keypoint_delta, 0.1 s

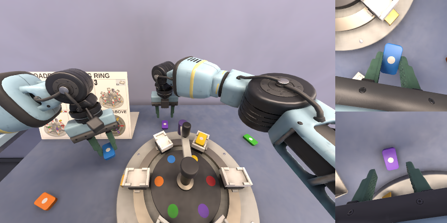R -13 372 397, 0 100 0, 100 0 4, 56. L -193 327 191, 12 97 -21, -86 0 -51, 31. Base. Head 0 41. Camera 448, 0 66 75, 100 0 0

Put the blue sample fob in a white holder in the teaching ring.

R499533499 L500500500507500504493500496 E501500
